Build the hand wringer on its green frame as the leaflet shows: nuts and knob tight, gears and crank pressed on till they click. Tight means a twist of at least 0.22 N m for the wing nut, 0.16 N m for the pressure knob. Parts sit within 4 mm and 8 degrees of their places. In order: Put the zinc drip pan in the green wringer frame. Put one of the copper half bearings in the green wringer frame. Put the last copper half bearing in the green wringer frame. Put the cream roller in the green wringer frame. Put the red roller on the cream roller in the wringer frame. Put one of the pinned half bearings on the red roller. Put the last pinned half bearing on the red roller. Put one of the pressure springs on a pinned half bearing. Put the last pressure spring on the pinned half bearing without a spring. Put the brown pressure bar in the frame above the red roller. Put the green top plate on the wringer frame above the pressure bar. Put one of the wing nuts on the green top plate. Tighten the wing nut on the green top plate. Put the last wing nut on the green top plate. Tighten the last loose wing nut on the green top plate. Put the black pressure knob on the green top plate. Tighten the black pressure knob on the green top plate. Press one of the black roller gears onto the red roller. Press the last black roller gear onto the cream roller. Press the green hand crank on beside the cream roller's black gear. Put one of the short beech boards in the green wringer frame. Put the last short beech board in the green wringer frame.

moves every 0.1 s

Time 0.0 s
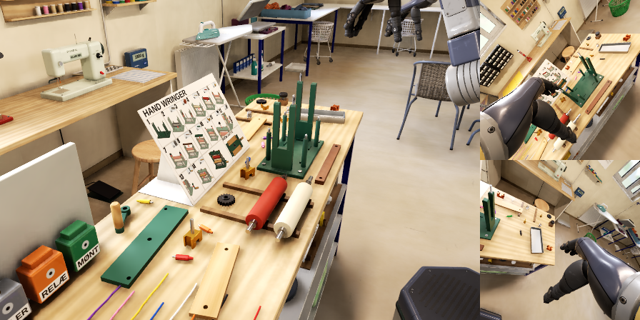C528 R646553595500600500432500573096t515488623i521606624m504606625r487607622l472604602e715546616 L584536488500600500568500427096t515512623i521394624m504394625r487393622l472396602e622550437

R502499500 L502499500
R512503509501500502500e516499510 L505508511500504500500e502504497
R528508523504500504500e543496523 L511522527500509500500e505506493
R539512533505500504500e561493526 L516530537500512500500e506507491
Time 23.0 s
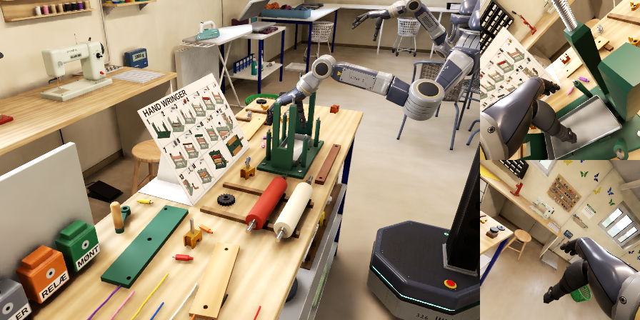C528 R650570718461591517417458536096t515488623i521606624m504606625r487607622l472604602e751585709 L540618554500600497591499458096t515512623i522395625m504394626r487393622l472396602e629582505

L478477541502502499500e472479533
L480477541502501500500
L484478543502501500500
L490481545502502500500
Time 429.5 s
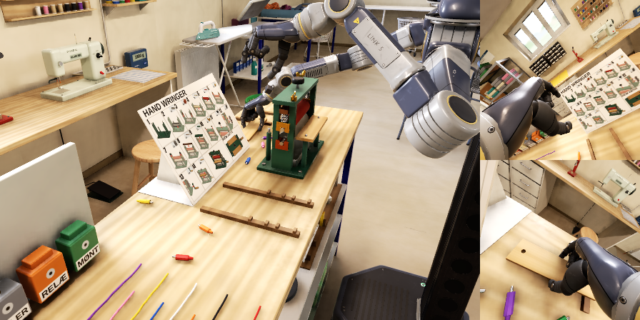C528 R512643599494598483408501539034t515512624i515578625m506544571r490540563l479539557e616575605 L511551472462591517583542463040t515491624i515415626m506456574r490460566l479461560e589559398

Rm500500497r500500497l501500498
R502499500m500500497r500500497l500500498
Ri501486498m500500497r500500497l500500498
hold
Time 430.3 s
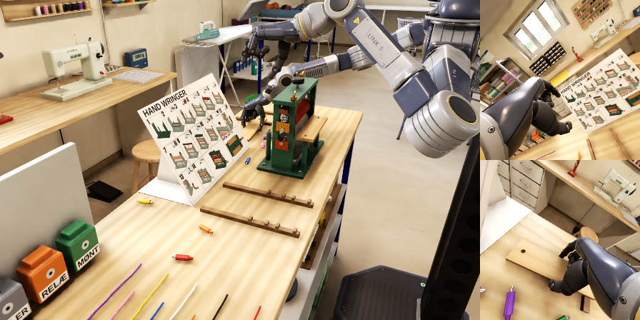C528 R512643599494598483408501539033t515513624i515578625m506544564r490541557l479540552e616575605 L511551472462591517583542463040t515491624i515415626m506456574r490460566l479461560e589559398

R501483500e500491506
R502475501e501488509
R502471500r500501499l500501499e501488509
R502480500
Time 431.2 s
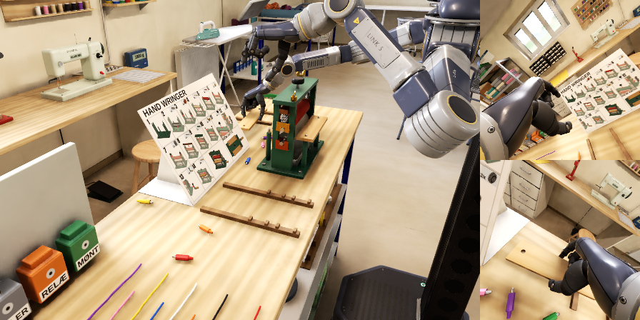C528 R512632599494598483408501540034t515513624i515578625m506545563r490543556l478542551e617570610 L511551472462591517583542463040t515491624i515415626m506456574r490460566l479461560e589559398

R501477500498500498500
R501456499497500496500
R503450494497500495500
R506455486496500494500e491476503
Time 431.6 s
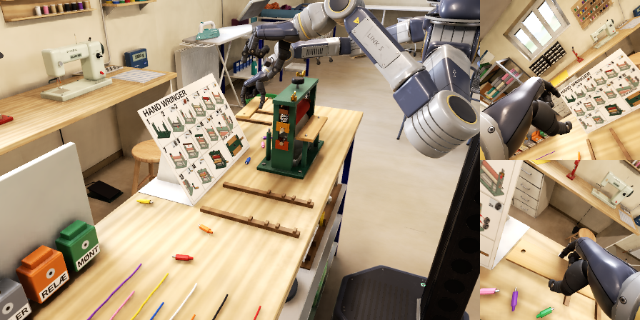C528 R512617598498598480408507540034t515513624i515578625m506545563r490543556l478542551e615563612 L511551472462591517583542463040t515491624i515415626m506456574r490460566l479461560e589559398

R508467473494500492500e488479498
R511481461494501490500
R513492454494501490500
R514497453494500491500
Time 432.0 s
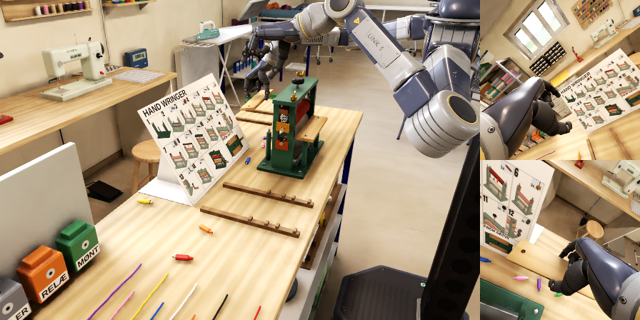C528 R517607582511595472411522539034t515513624i515578625m506545563r490543556l478542551e611557610 L511551472462591517583542463040t515491624i515415626m506456574r490460566l479461560e589559398

R515499453494500491500
R515500453494501492500e487499486
R515501455495501493500e488500486
R515501459496500494500e490501487
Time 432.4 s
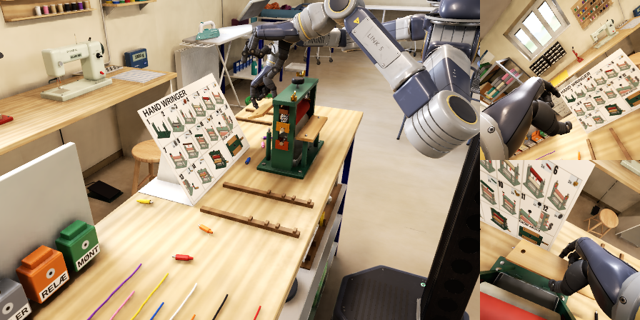C528 R523608560522591464415536538034t515513624i515578625m506545563r490543556l478542551e606558604 L511551472462591517583542463040t515491624i515415626m506456574r490460566l479461560e589559398

R517504469497500495500
R518508480
R514507490499500499500
R509504497
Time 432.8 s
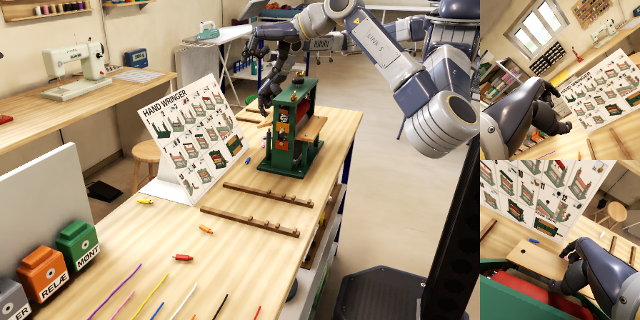C528 R530610550527588461417541537034t515513624i515578625m506545563r490543556l478542551e606560603 L511551472462591517583542463040t515491624i515415626m506456574r490460566l479461560e589559398

R505501500
hold
R501499500
hold
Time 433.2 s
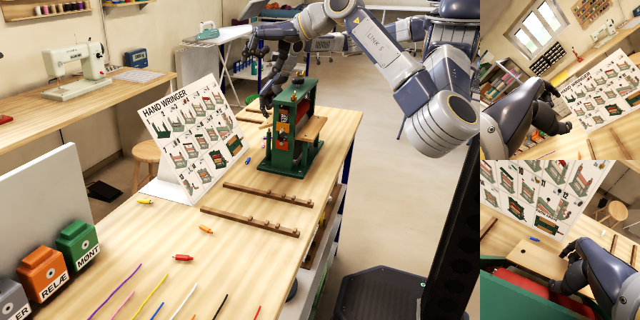C528 R531611550527588461417542537034t515513624i515578625m506545563r490543556l478542551e606561603 L511551472462591517583542463040t515491624i515415626m506456574r490460566l479461560e589559398

hold
R502503500
R502506500
R502506500
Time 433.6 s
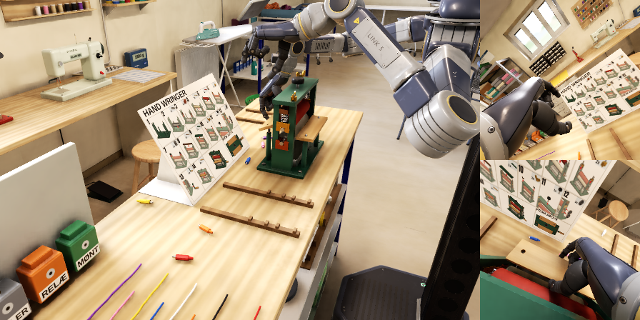C528 R531612549527588461417542537034t515513624i515578625m506545563r490543556l478542551e606562603 L511551472462591517583542463040t515491624i515415626m506456574r490460566l479461560e589559398

R502504500
R502503500
R502503500
hold
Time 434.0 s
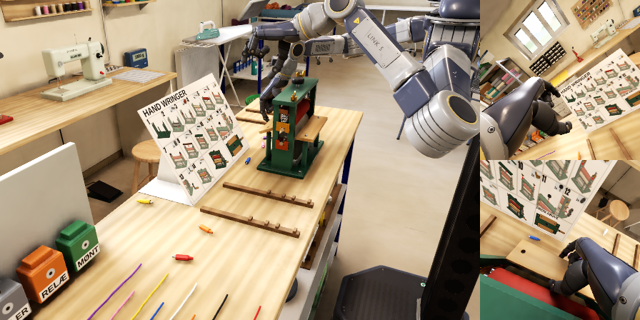C528 R531614549527588461417542537034t515513624i515578625m506545563r490543556l478542551e607563602 L511551472462591517583542463040t515491624i515415626m506456574r490460566l479461560e589559398

hold
R500500501t501510499i501490499
Rt500504500i500497500
R499499501t500499500i500501500
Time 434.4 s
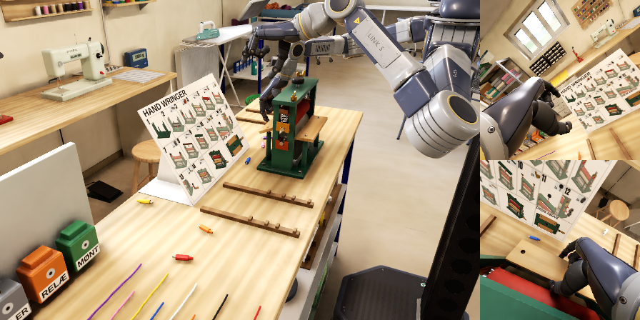C528 R531614549527588461417542537036t515511624i515578625m506545563r490543556l478542551e607563602 L511551472462591517583542463040t515491624i515415626m506456574r490460566l479461560e589559398

R499499502t500499500i500503500
R499497502t500498500i500504500
R499495503i500504500
R498494503
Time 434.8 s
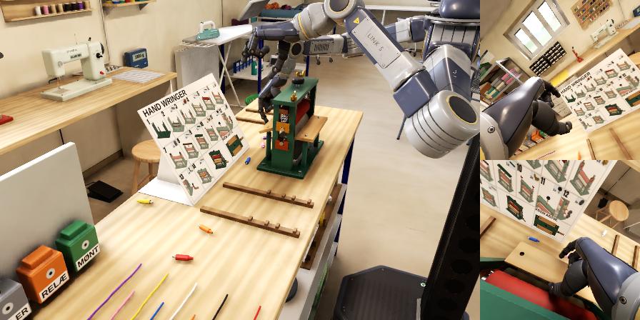C528 R530613550527588461417541537041t515507624i515582625m506545563r490543556l478542551e606562602 L511551472462591517583542463040t515491624i515415626m506456574r490460566l479461560e589559398

R497493502
R497495501t500501500i500502500m500499502r500499502l500499501
R497499502t500501500m500499506r500499504l501498503
R498504502m500498507l501498506
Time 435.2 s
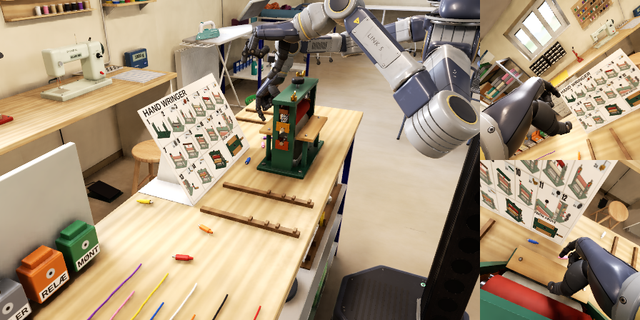C528 R528612551527588461417542537040t515508624i515584625m506544567r490541559l478540553e605561601 L511551472462591517583542463040t515491624i515415626m506456574r490460566l479461560e589559398

R500506501500500500500t500501500m500499507r500499506l500499504
R502507500m500500505l500500502
R502506500m500501504r500500503l500500502e499500499
R500500501r500500502e497496499
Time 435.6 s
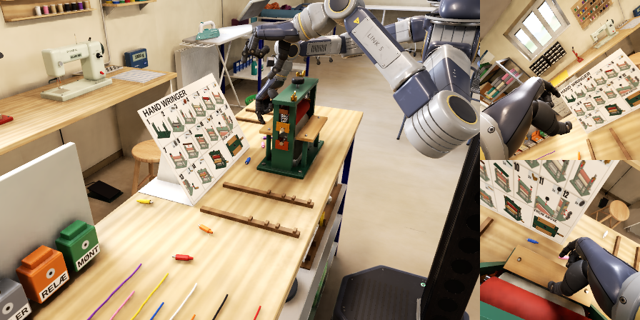C528 R527615551527588461417542537040t515509624i515584625m506543574r490541564l478540557e605562601 L511551472462591517583542463040t515491624i515415626m506456574r490460566l479461560e589559398

R499495502r500500502
R500496501l501500502
Rr500500502
hold
Rl500499501
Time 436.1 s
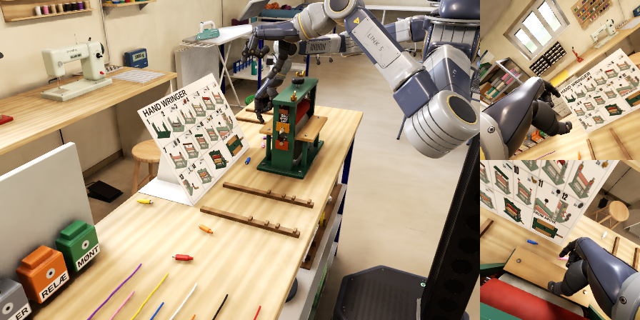C528 R527614551527588461417542537040t515509624i515584625m506544574r490541566l478539560e604561601 L511551472462591517583542463040t515491624i515415626m506456574r490460566l479461560e589559398

hold
hold
R502499501
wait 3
R494489508
R488477516501500501500
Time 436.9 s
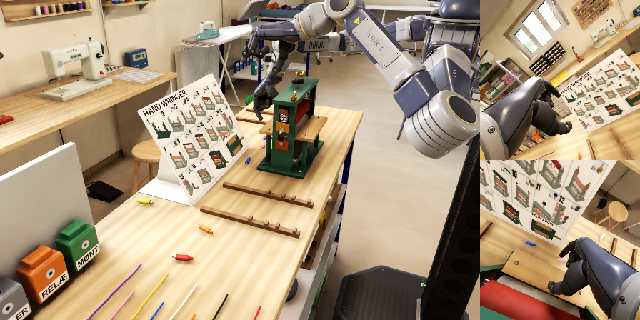C528 R525611554527588461417541537040t515509624i515584625m506544574r490541566l478539560e604560601 L511551472462591517583542463040t515491624i515415626m506456574r490460566l479461560e589559398

R494470524503500503500
R504467530505500505500
R511464534506501506500e516483525
R515463535506500507500 L503498501
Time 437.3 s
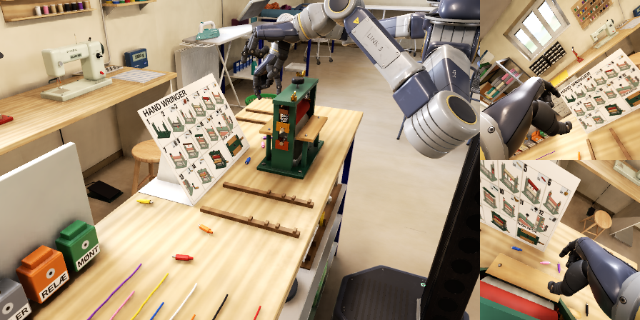C528 R526596567519593468414532540040t515509624i515584625m506544574r490541566l478539560e608553608 L511551472462591517583542463040t515491624i515415626m506456574r490460566l479461560e589559398

R516464535506500507500
R515464535506500507500
R514464535506500507500e522484521
R514465535506500507500
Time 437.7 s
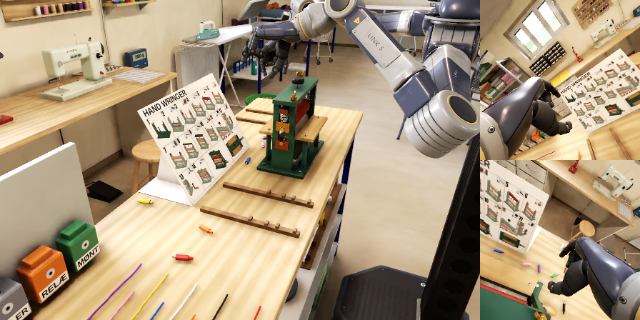C528 R531580583508597477411518543040t515509624i515584625m506544574r490541566l478539560e617547619 L511551472462591517583542463040t515491624i515415626m506456574r490460566l479461560e589559398

R515465535506500507500
R517465535507500508500
R521467534507500508500e530490517
R526471534507500508500e532490516
